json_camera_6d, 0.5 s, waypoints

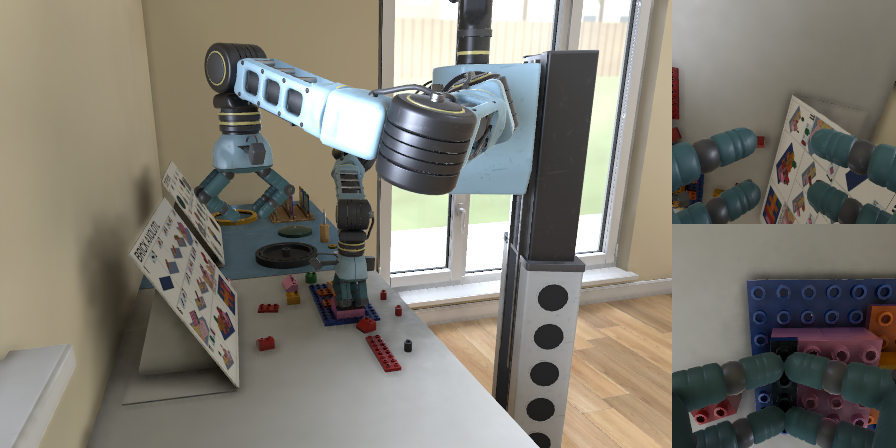R 29 192 1125, -3 97 26, -21 -26 94, 0, tips 19 -8 108, 19 8 108, -19 7 108, -19 -7 108. L -134 -2 749, 1 96 27, -91 12 -39, 28, tips 19 22 109, 19 -22 109, -19 -22 109, -19 22 109. Base. Camera 511, -1 -96 -27
{"right": {"position": [0.029, 0.192, 1.125], "rotation": [-0.977, 0.027, -0.214, -0.213, -0.261, 0.942], "gripper": 0.000, "thumb": [0.019, -0.008, 0.108], "index": [0.019, 0.008, 0.108], "middle": [-0.019, 0.007, 0.108], "ring": [-0.019, -0.007, 0.108]}, "left": {"position": [-0.134, -0.002, 0.749], "rotation": [0.411, 0.244, -0.878, -0.911, 0.123, -0.393], "gripper": 0.028, "thumb": [0.019, 0.022, 0.109], "index": [0.019, -0.022, 0.109], "middle": [-0.019, -0.022, 0.109], "ring": [-0.019, 0.022, 0.109]}, "base": [0.000, 0.000, 0.000]}

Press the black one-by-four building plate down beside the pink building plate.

{"right": {"position": [0.030, 0.190, 1.124], "rotation": [-0.977, 0.027, -0.213, -0.212, -0.262, 0.942], "gripper": 0.003, "thumb": [0.019, -0.010, 0.109], "index": [0.019, 0.010, 0.109], "middle": [-0.019, 0.009, 0.108], "ring": [-0.019, -0.010, 0.109]}, "left": {"position": [-0.134, -0.003, 0.749], "rotation": [0.411, 0.244, -0.878, -0.911, 0.122, -0.393], "gripper": 0.028, "thumb": [0.019, 0.022, 0.109], "index": [0.019, -0.022, 0.109], "middle": [-0.019, -0.022, 0.109], "ring": [-0.019, 0.022, 0.109]}, "base": [0.000, 0.000, 0.000]}
